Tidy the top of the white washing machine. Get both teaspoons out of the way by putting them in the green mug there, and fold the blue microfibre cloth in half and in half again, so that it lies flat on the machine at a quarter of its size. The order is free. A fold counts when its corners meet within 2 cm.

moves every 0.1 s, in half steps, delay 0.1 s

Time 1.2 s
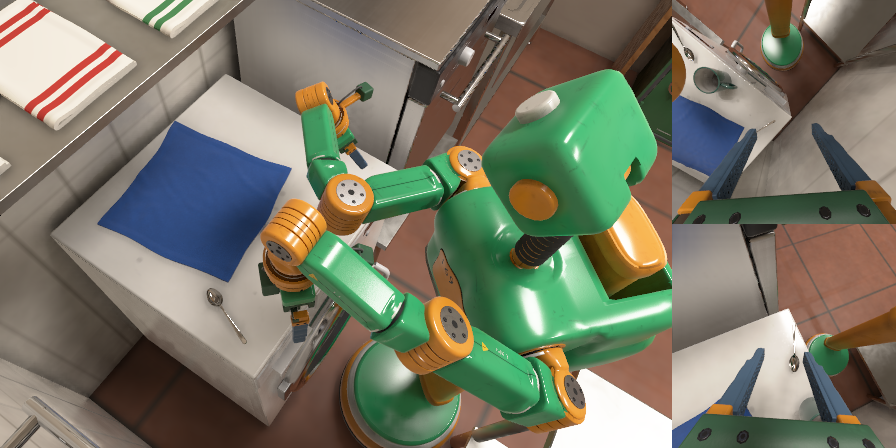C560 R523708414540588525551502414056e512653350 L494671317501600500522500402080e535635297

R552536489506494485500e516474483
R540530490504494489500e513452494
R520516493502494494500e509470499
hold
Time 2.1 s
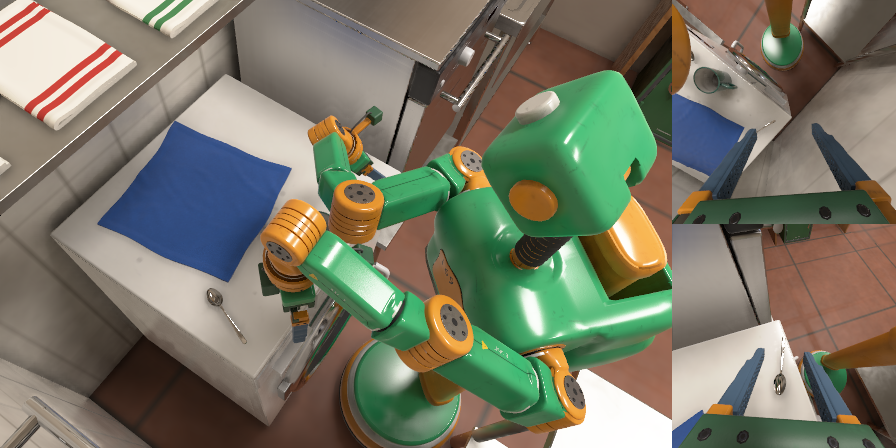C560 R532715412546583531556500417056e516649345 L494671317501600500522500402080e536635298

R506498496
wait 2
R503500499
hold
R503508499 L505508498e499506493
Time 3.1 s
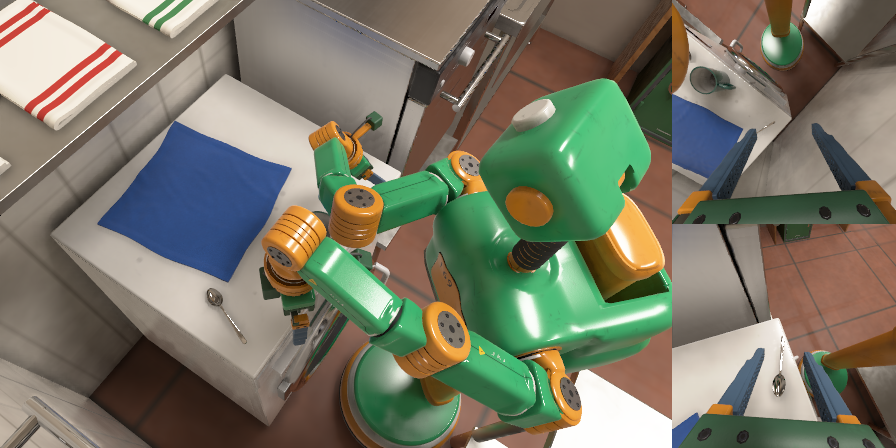C560 R533720412546583531556500417056e516654345 L495676317501600500522500402080e535639296

R503540499e500540500 L505540498e499540497
R504524500e503530499 L505526498e503538519
hold
R503500499
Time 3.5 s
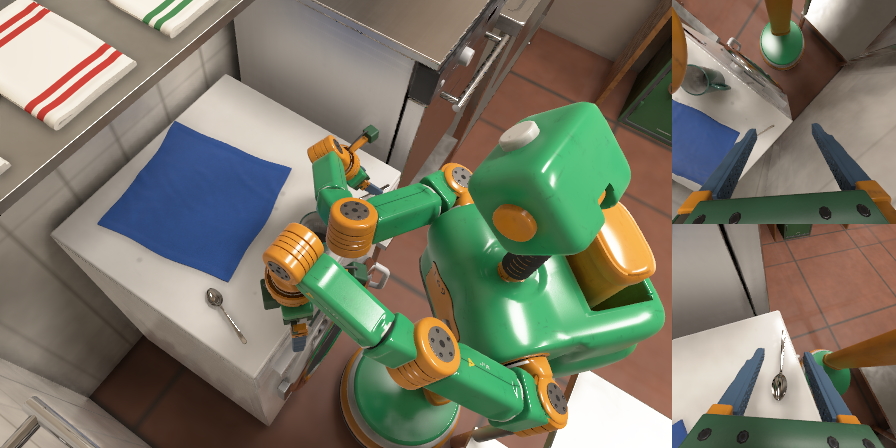C560 R532729412546583531556500417056e516662345 L494684317501600500522500402080e535647296

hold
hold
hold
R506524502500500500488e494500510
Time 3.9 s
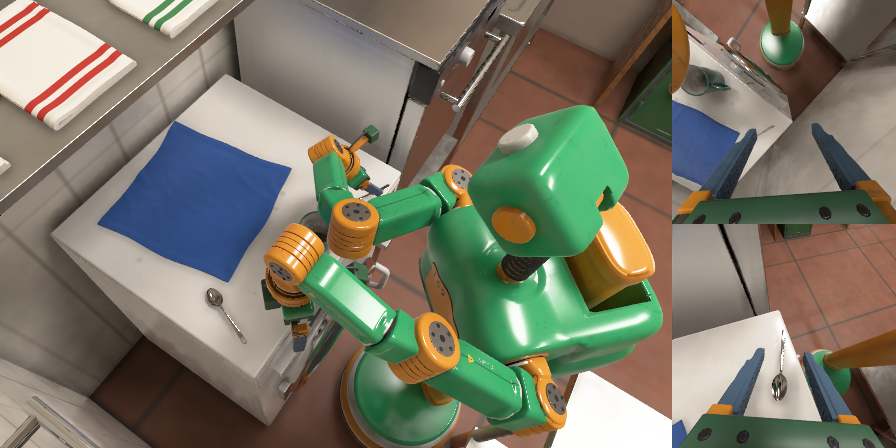C560 R533728412546583531556500417056e516662345 L495685317501600500522500402080e535648297

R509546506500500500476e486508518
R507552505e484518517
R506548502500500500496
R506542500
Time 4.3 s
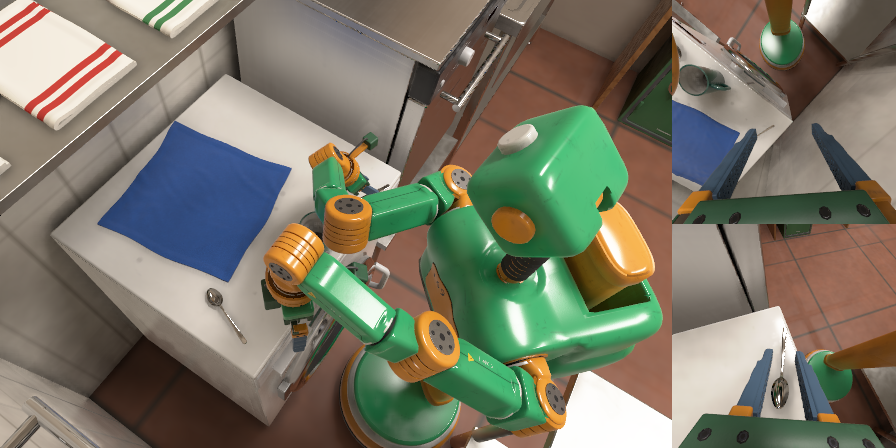C560 R533738413547583531556500417028e513666349 L494685317501600500522500402080e535648297

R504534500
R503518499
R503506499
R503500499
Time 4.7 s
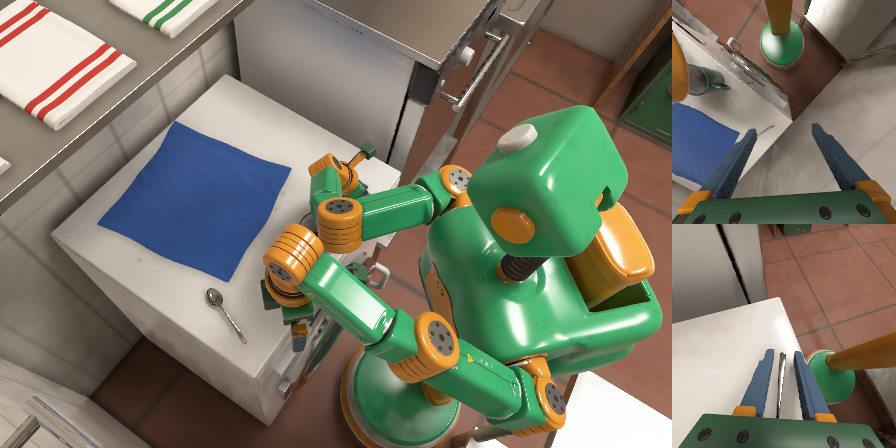C560 R534744413547583531556500417028e512669350 L494685317501600500522500402080e535648297

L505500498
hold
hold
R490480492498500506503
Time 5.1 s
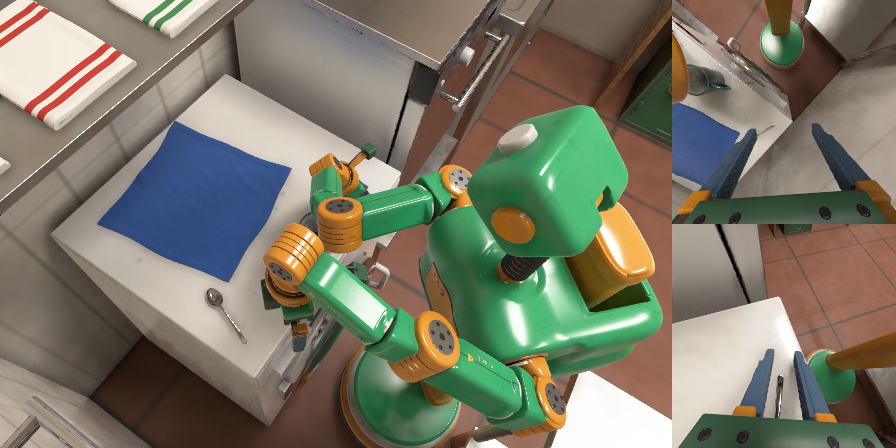C560 R534744413547583531556500417028e512668350 L494684317501600500522500402080e535648297

R477462482494500509507
R465464473490500513500
R457474468488500519504
R450482465484500524500
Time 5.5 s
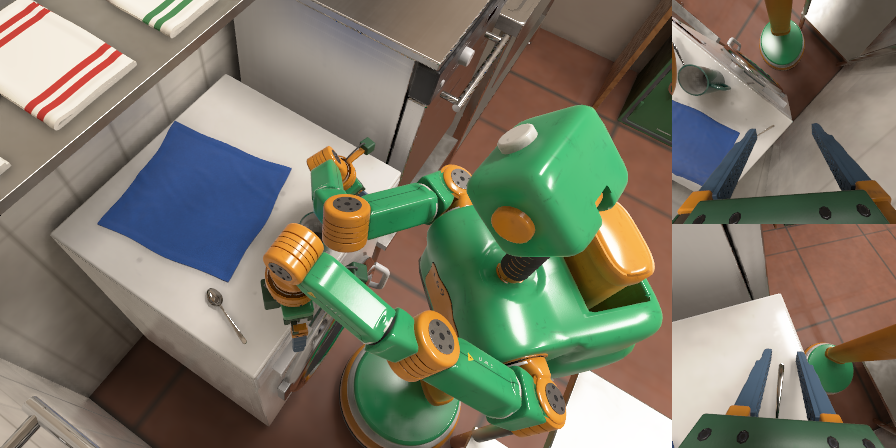C560 R529738410541587528556500417035e514663348 L494684317501600500522500402080e535648297

R447486461481500527505
R443486460480500529500e513458510
R447486461481500527500e513462510
R467492474489500517500e508478507
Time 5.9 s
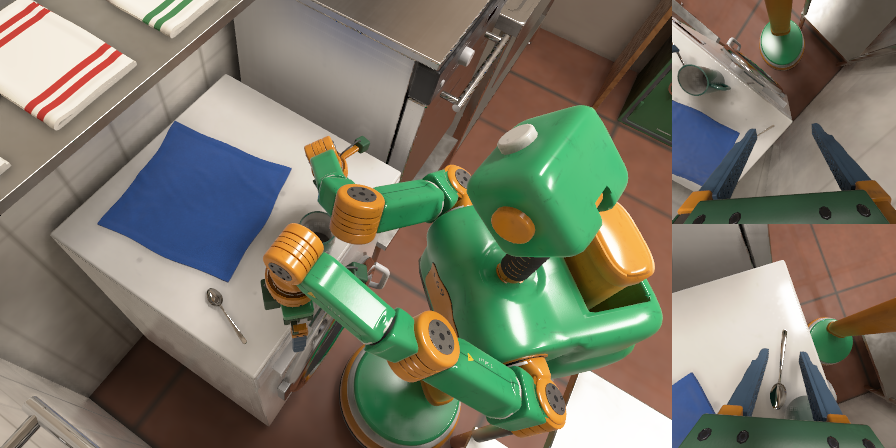C560 R517734402524596517556500417044e517654348 L494684317501600500522500402080e535648297

hold
hold
hold
R502526501500502500489
